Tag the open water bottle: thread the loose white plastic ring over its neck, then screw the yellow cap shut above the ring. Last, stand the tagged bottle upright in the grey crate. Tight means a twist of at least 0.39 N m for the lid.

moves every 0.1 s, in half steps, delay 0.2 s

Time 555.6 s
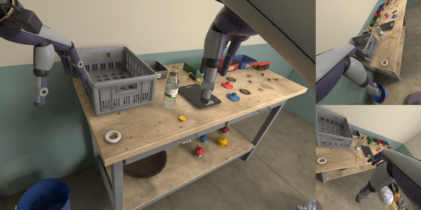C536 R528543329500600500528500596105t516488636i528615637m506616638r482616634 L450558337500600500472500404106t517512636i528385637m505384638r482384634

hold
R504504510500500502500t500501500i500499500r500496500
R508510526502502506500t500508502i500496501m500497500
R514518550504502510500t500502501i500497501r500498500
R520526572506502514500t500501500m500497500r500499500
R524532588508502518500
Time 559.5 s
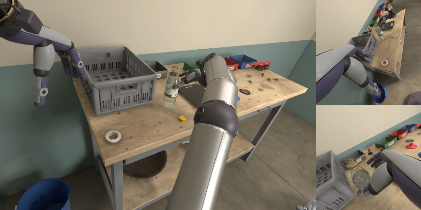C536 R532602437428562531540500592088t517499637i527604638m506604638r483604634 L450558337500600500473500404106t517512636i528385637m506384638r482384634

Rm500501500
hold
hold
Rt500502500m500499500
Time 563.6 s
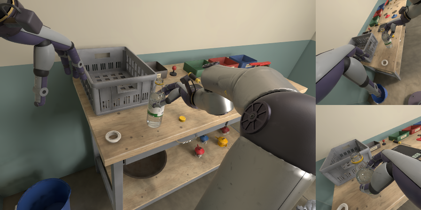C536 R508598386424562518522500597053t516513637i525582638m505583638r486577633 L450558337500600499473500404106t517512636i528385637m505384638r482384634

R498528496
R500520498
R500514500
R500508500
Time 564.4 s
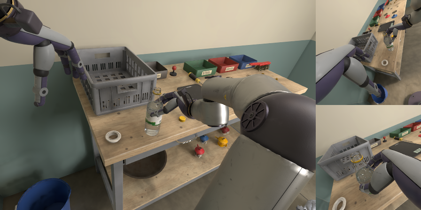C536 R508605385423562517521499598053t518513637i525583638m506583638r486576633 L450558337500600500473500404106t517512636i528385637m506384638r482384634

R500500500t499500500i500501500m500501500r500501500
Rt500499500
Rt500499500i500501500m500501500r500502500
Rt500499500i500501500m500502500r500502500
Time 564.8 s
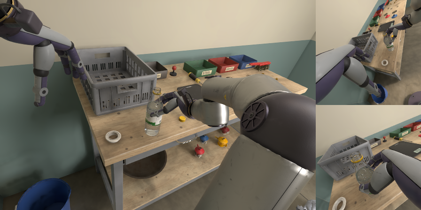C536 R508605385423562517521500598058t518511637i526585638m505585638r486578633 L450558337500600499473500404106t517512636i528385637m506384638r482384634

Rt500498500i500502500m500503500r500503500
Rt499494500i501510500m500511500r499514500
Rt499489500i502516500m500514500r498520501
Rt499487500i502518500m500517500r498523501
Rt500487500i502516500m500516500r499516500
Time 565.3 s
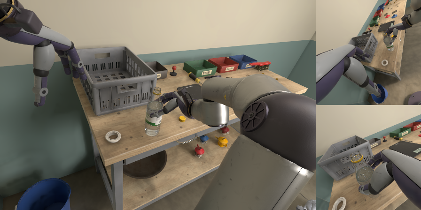C536 R508605385423562517521500598070t517506637i526592638m506593638r485587633 L450558337500600499473500404106t517512636i528385637m505384638r482384634

Rr499512500
R502498500r499508500
R512488496
R524478494
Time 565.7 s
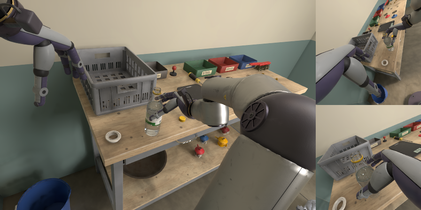C536 R508605385423562517521500598103t517491637i528611638m505611638r483609634 L450558337500600499473500404106t517512636i528385637m506384638r482384634

R534466492
R540456492
R544450488
R548446484
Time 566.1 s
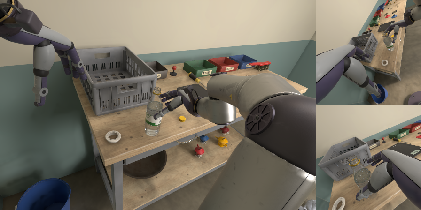C536 R513599384423562517521500598104t517491637i528611638m506611638r483612634 L450558337500600499473500404106t517512636i528385637m505384638r482384634

R552442476
R554438472
R556436468
R556436466
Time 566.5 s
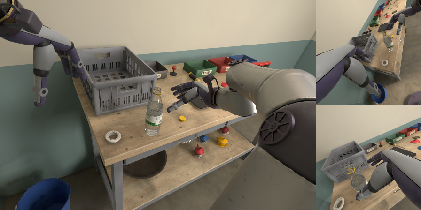C536 R524587380423562517521500598104t517491637i528611638m506611638r483612634 L450558337500600499473500404106t517512636i528385637m505384638r482384634

R546450472
R530466482
R514484492
hold
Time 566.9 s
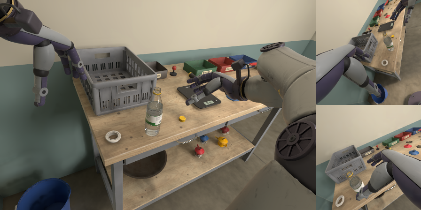C536 R535575373423562517521500598104t517491637i528611638m506611638r483612634 L450558337500600499473500404106t517512636i528385637m506384638r482384634

hold
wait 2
Ri500501500m500501500r501492501
Rt500498500i500503500m500503500r503464498
Rt500497499i500503499m500504500r505437480
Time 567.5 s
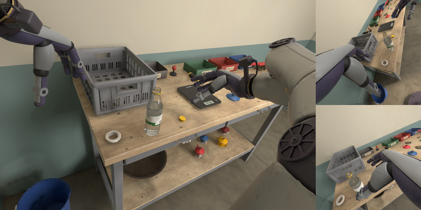C536 R536573373423562517521500598104t517491637i528611638m505611638r483612634 L450558337500600500473500404106t517512636i528385637m506384638r482384634

Ri500503499r505435461
Rr503458463
hold
Rr500495490
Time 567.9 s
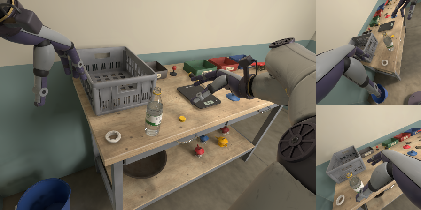C536 R536573373423562517521500598105t517488636i528615637m506615638r489542608 L450558337500600499473500404106t517512636i528385637m505384638r482384634

Rr500497492
R492496500500498498500t500509501i499495501m500495500
R474492500502494494500i499489501m500489500
R450486502504486490500t499508501i499487501m500489500
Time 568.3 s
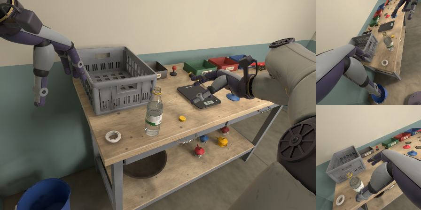C536 R536573373423562517521500598105t517488636i528615637m505615638r489531590 L450558337500600499473500404106t517512636i528385637m506384638r482384634

R428480502506480486500t499506500i499491500m500491500
R410474502508474482500t500505500i500497500
R404472500510472480500t500504500i500499500
R402474500510472480500t500505501i500498500m500497500r500500499
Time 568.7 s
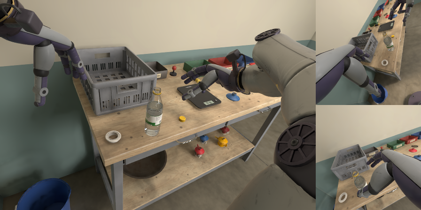C536 R523570373427568510509495599086t516499637i527601638m506603638r489531588 L450558337500600499473500404106t517512636i528385637m506384638r482384634

R400474500510474480500t500501500i500500499m500499500r500500499
R402478500510474480500t500503500i500501500m500499500
R410484500510474480500t500507500i500499500m500497499r500499496
R418494500510472480500t500498500i500499500m500501500r500500501
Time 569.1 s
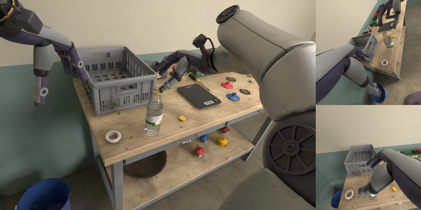C536 R502565372438579501486488598080t517504637i527601638m505600638r489531588 L450558337500600499473500404106t517512636i528385637m506384638r482384634

R422504500508472480500
R430518500508474480500i500501500m500502500
R438530500510472480500
R448542500510472482500
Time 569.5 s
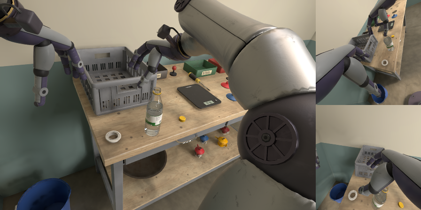C536 R485565372453588495464486592080t516503637i527600638m505601638r489531588 L450558337500600500473500404106t517512636i528385637m506384638r482384634

R454552500510474482500
R466562500508474480500
R472574500508472480500
R478586500510474480500
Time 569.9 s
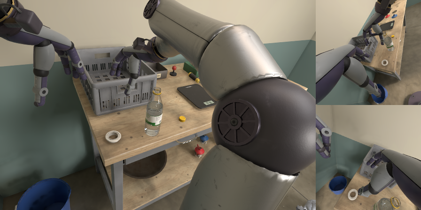C536 R474577372470595493441487580082t516502637i527601638m506601638r489531588 L450558337500600500473500404106t517512636i528385637m506384638r482384634

R482592498510474480500
R484598498510472478500
R484596500510474478500
R484594500508476480500
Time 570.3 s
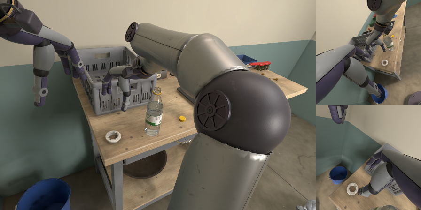C536 R471598372487599496424493564082t516502637i527601638m506601638r489531588 L450558337500600500473500404106t517512636i528385637m506384638r482384634

R488590500506478484500
R492578498506484490500
R496556498504494494500
R500532500
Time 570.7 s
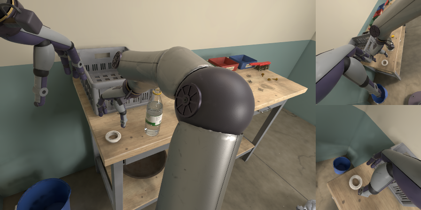C536 R469617372499600500414499551082t516502637i527601638m506601638r489531588 L450558337500600500473500404106t517512636i528385637m506384638r482384634

R500514500500500500500
hold
hold
hold
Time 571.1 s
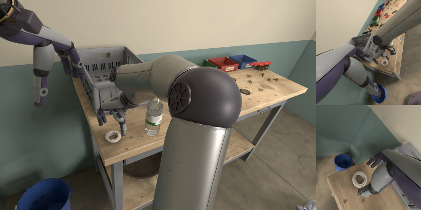C536 R469621372500600500414500550082t516502637i527601638m505601638r489531588 L450558337500600500473500404106t517512636i528385637m506384638r482384634

R498514500i500501500
R498528498t500505500i500498500m500497500r500500498
R498536498t500501500i500498500m500498500r500500499
R498536498t500503500m500498500
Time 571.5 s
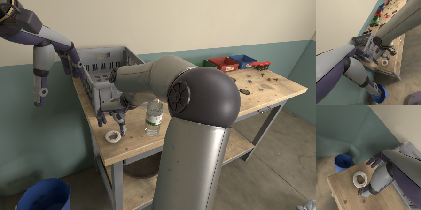C536 R468624372500600500414500551081t517503637i527601638m505600638r489531588 L450558337500600499473500404106t517512636i528385637m506384638r482384634

R498532498t500511500i500494500m500493499r500499497
R500526498t500501500i500499500m500499500r500500501
R500514500t500498500
Ri500502500m500504501
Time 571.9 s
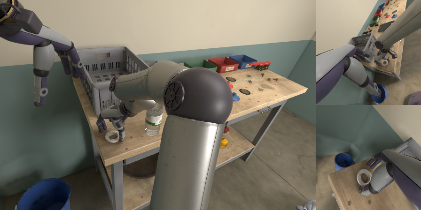C536 R468631371500600500414500550069t517510637i527596638m506595637r489530586 L450558337500600500473500404106t517512636i528385637m506384638r482384634

R500500500
Rm500501500
Rt500501500i500498500m500497500
R500498500t500503500i500496500m500495500
R500496500m500495500
Rt500503500i500496500m500495500
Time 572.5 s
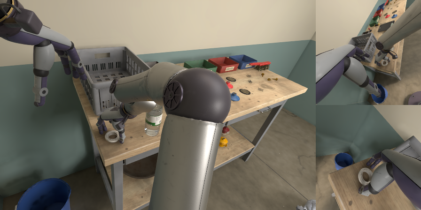C536 R468632371500600500414500550073t517506637i527596638m505596638r489531588 L450558337500600499473500404106t517512636i528385637m506384638r482384634

Rt500502500i500496500m500495500
Rt500503500i500496500m500495500
Ri500496500m500495500
Rt500503500i500496500m500494500
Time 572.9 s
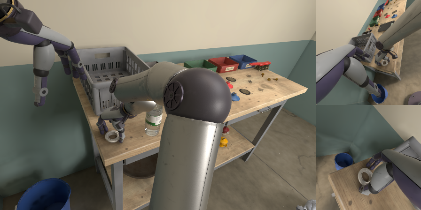C536 R468631371500600500414500550064t517509637i526592638m506590638r489531588 L450558337500600500473500404106t517512636i528385637m506384638r482384634

R500498500t500503500i500495500m500494500
R500484500t500504500i500495500m500494500
R502464500t500499500i500495500m500499500
R508436504i499494500
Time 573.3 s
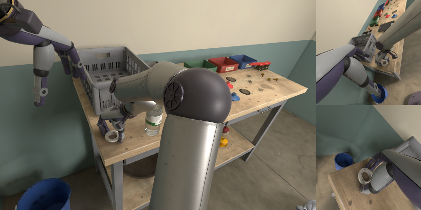C536 R468631371500600500414500550057t517512637i526587638m506584638r489531588 L450558337500600499473500404106t517512636i528385637m506384638r482384634

R514414506i499494499
R520404506t500501499i500499499m500498499
R522400506t500510499i500497499m500495498r500499498
R522400508t501518498i500494499m500491497r500498495
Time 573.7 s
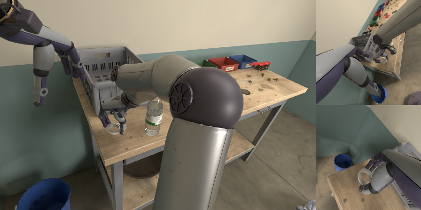C536 R470616372500600500414500550056t517509637i525581638m506583638r489531588 L450558337500600499473500404106t517512636i528385637m506384638r482384634

R522400508t501522498i499491499m500490497
R526398508t501520498r500499495
R528402510t501521497i499489498m500488497r500499495
R534408512r500499495
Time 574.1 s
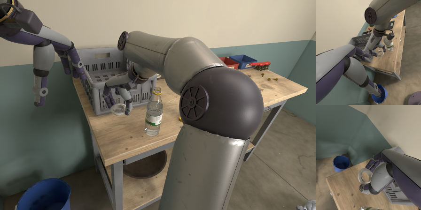C536 R475593374500600500414500550053t517513637i525582638m506582637r489529584 L450558337500600500473500404106t517512636i528385637m506384638r482384634

R544414516r500499495
R562434524r500499495
R578458530r500499495
R588490532r500500495
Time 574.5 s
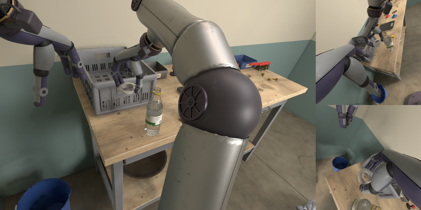C536 R484573377500600501414499550052t517513637i525581638m506581638r489528577 L450558337500600500473500404106t517512636i528385637m506384638r482384634

R586514530
R564522524
R542520516r500500498
R520514508
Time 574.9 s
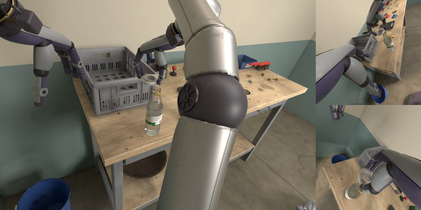C536 R502572383499600500414499550052t517513637i525581638m506581638r489528572 L450558337500600500473500404106t517512636i528385637m506384638r482384634

R506506502500500498500
hold
hold
R500508504498500502500
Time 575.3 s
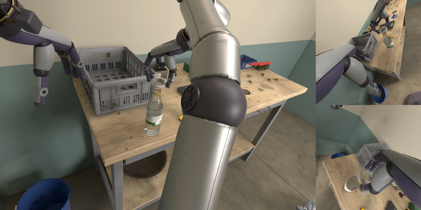C536 R506574385500600500414500550052t517513637i525581638m505581638r489528570 L450558337500600500473500404106t517512636i528385637m506384638r482384634

R500518506498500504500
R500524504
R500524500
R500524500
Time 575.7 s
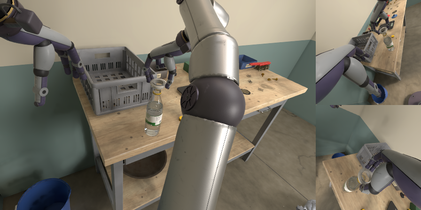C536 R506577386498600499414499550052t517513637i525581638m506581638r489527570 L450558337500600499473500404106t517512636i528385637m506384638r482384634

R500524500
R500524500
R500526500
R500526500
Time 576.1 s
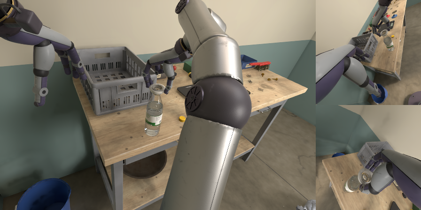C536 R506582386498600499414499550052t517513637i525581638m505581638r489527570 L450558337500600499473500404106t517512636i528385637m506384638r482384634

R500524500
R500514500
hold
hold
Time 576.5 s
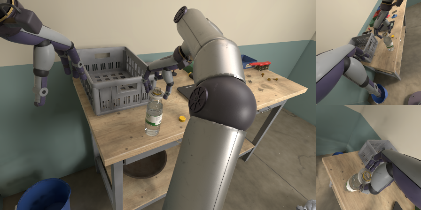C536 R506588385498600499414499550052t517513637i525581638m506581638r489527570 L450558337500600499473500404106t517512636i528385637m505384638r482384634

Rt500516499i499492499m500491498
Rt500505500i500497500m500497500
Rt500499500i500501500m500501500
Rt500499500
Rt500499500i500502500m500502500
